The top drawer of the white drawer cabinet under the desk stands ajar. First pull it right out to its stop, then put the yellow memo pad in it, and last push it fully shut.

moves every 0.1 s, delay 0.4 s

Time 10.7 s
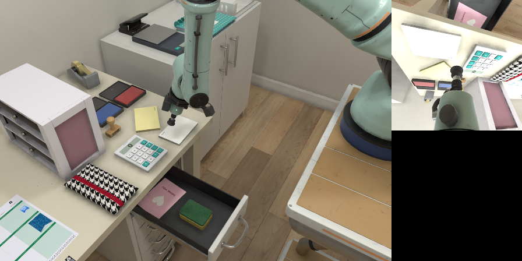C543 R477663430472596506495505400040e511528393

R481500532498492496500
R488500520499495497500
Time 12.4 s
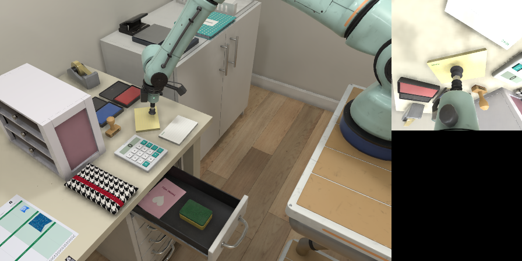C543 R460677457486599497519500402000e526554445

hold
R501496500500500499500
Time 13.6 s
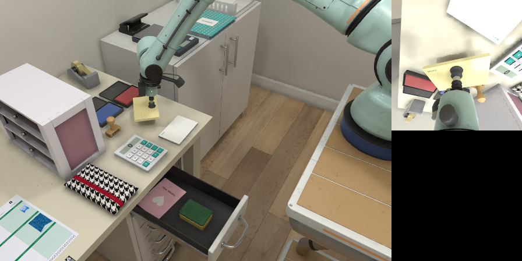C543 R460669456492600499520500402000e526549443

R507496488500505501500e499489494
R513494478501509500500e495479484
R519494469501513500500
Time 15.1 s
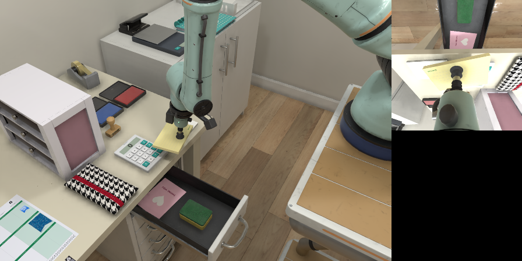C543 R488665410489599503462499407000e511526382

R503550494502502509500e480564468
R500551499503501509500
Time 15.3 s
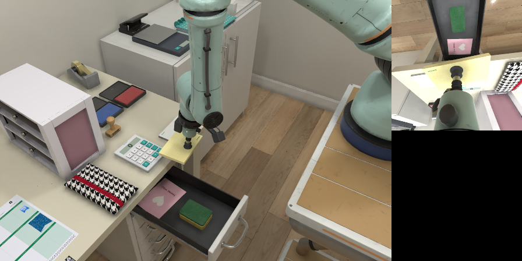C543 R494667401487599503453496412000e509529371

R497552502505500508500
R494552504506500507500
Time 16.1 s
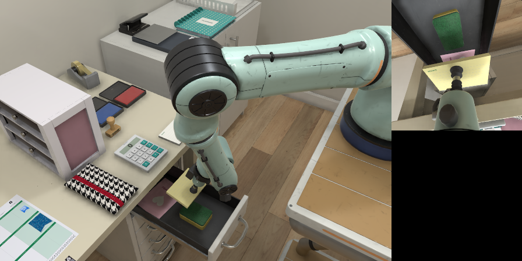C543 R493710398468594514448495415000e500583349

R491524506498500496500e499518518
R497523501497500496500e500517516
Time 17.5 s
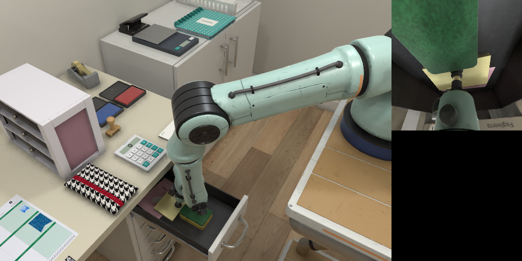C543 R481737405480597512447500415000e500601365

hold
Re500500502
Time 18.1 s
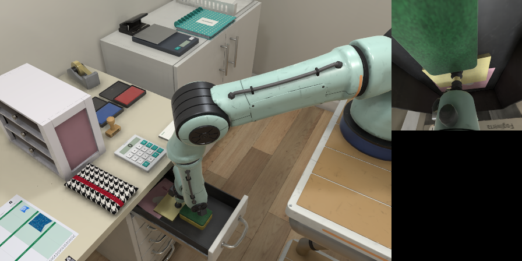C543 R481737405480597512447500415040e500602365

Re499497517
Re499498516
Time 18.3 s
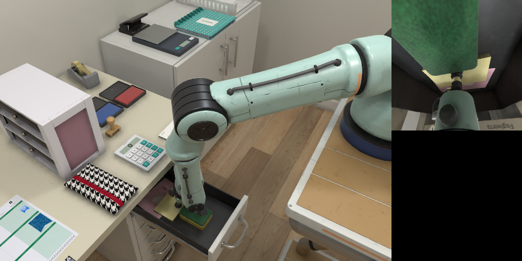C543 R482737405480597512447500415040e499600368

R500496500501500501500e499495511
R500490500502500503500
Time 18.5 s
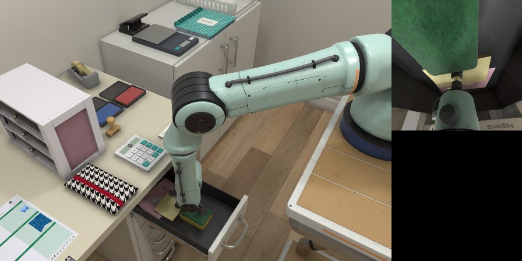C543 R481737405480597512447500415040e499600370

R501479500503500505500
R502468499505500508500
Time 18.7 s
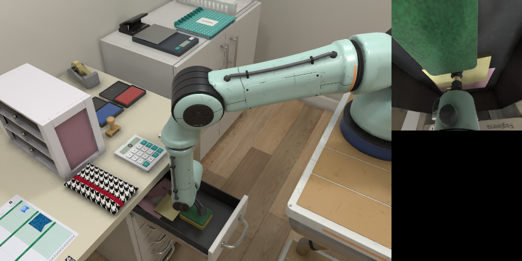C543 R481737405480597513447500415040e498599376

R510462494506500509500
R521462486506500509500
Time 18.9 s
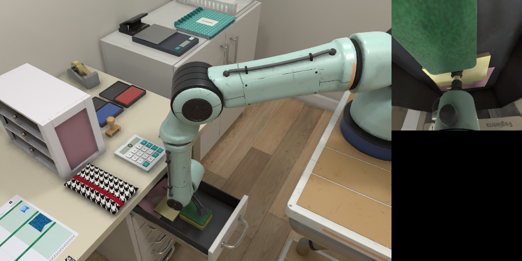C543 R481735405478596514447500415040e498597377

R529465481506500508500
R534468479506500508500
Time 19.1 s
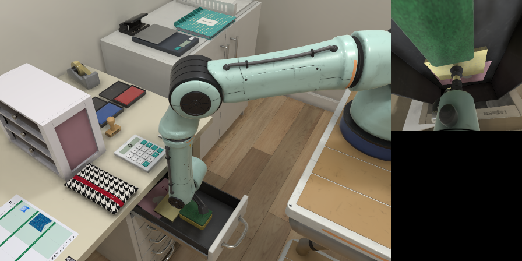C543 R482729405472594517447500415040e497591376

R537474476506500509500e502493473
R540481474507500510500e503506468
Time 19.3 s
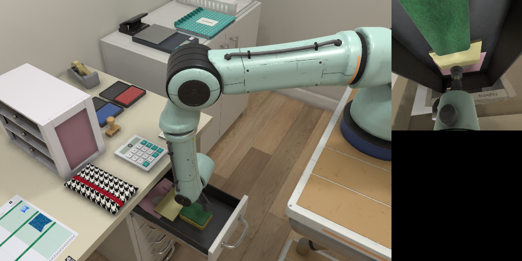C543 R486720402466591521447500415040e497584373

R542488473507500512500e505520465
R544493473508500513500
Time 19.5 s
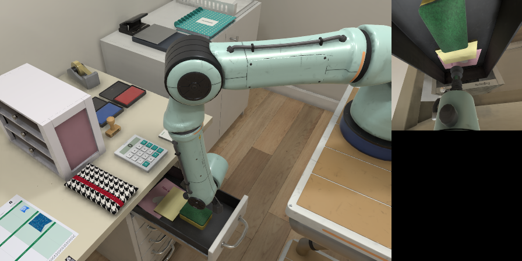C543 R493713397460588525447500415040e497579369

R543496472509500514500
R543499472509500514500
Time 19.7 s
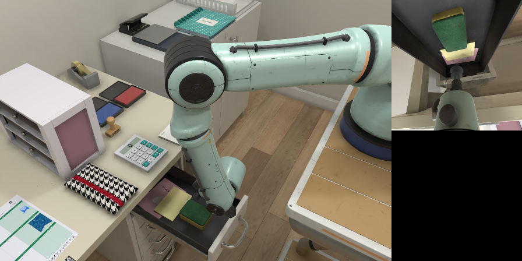C543 R502709392454584529447500415040e497580362

R538504476509500514500
R530511481509500515500
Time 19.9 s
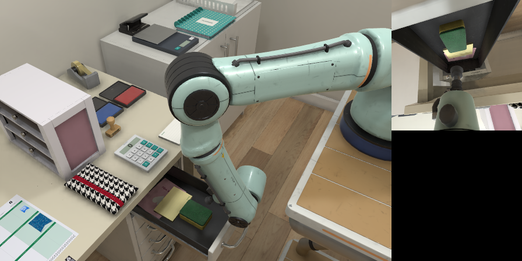C543 R511707386446577534447500415040e499586354

R520518487510500515500
R512523492510500515500
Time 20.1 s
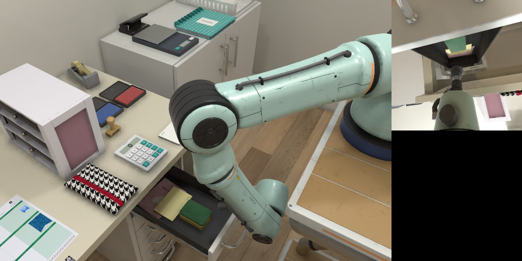C543 R520707380438569539447500415040e503595346

R506526496509500514500
R502526500507500511500e519539502
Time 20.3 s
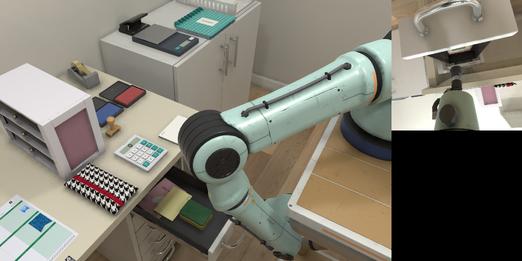C543 R527709376431559543447500415040e508606339

R497520503505500507500e511526509
R494512505502500504500
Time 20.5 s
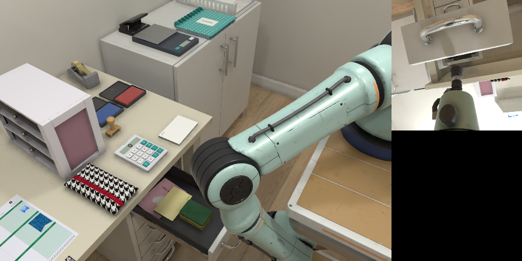C543 R529713375427550546447500415040e510612337

R494506504
hold
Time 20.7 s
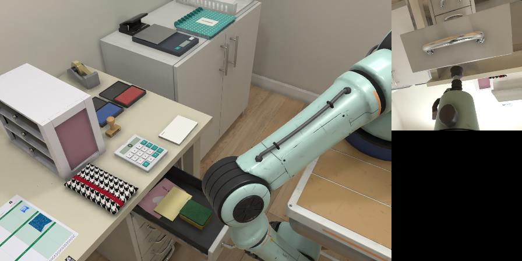C543 R530720374422538550447500415040e518626335

hold
R500499500
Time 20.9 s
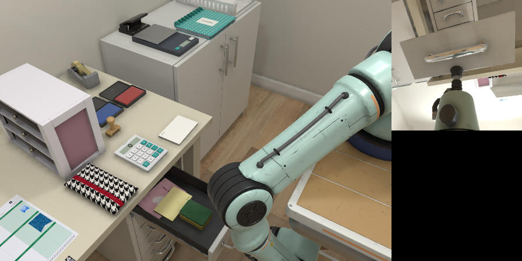C543 R529723375420534550446500416040e519629337

R496499503
R492499506
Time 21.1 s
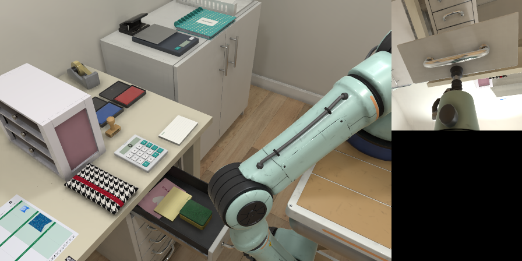C543 R528724376420534550447500415040e519630338

R486499509
R481499513
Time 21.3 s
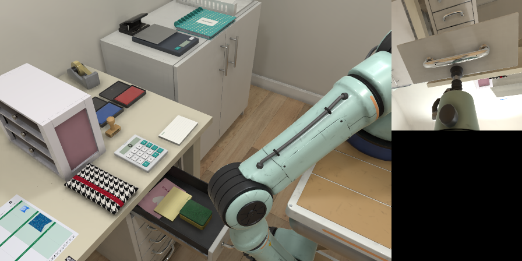C543 R528724376420534550447500415040e519630338

R471499519
R463499524
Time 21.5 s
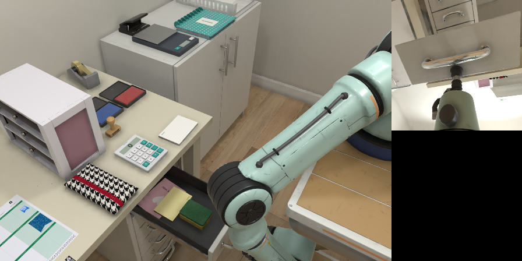C543 R526724377420534550447500415040e518629338

R459499527
R458499527
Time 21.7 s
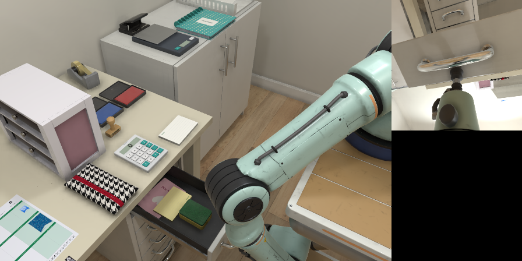C543 R522724379420534550447500415040e516628340

R458498528
R458498528
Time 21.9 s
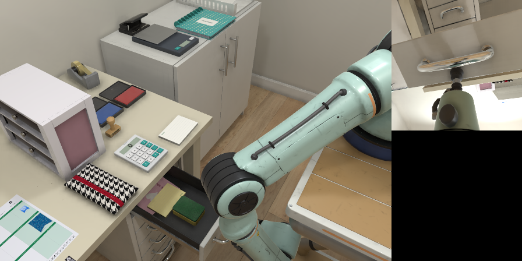C543 R514724384420534550447500415040e514625343

R458498528
R458498527
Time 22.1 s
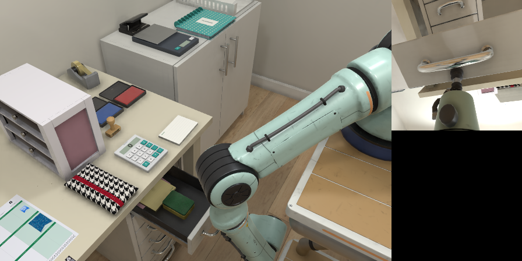C543 R505724390420534550447500415040e511623347

R458498528
R458498528
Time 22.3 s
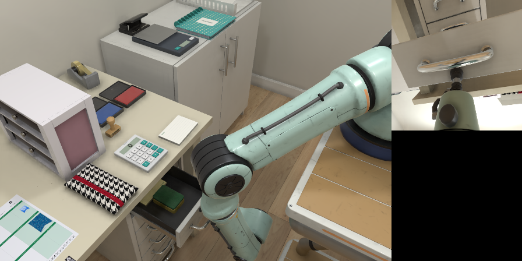C543 R496724396420534550447500415040e509621351

R458498527
R460498526
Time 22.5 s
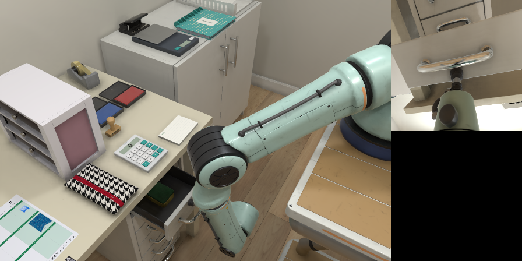C543 R487724402420534550447500415040e507619355

R468498521
R477498515
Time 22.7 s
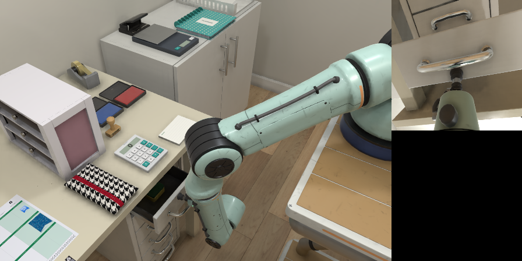C543 R478724408420534550447500415040e506618360

R484499510
R487499508
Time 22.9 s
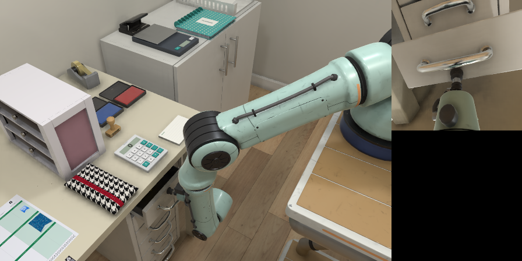C543 R471724412420534550447500415040e505618362

R490499508
R492498506
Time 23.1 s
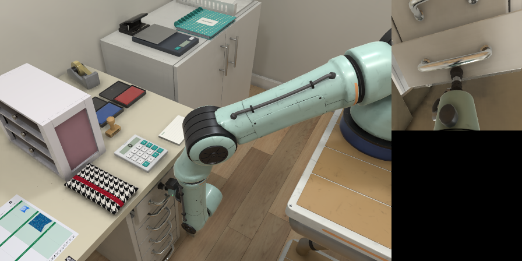C543 R464724416420534550447500415040e504618367

R496499503
R499499501
